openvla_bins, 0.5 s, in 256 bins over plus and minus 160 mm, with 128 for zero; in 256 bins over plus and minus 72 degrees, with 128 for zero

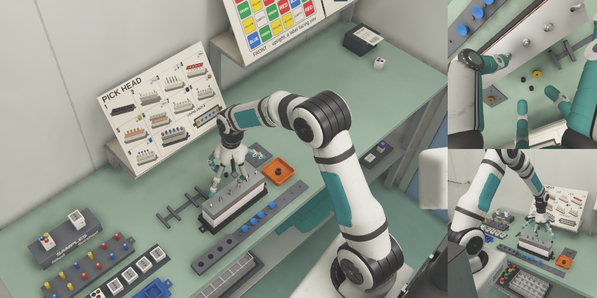R 21 73 1555, 0 63 78, -66 -58 47, 73, tips 0 -44 147, 113 -36 129, 26 36 146, -26 36 147, -114 -36 128. Camera 1409, 0 -63 -78

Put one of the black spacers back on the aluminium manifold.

103 83 188 128 128 128 51 128 142 128 128 128 128 120 117 128 136 117 128 128 128 128
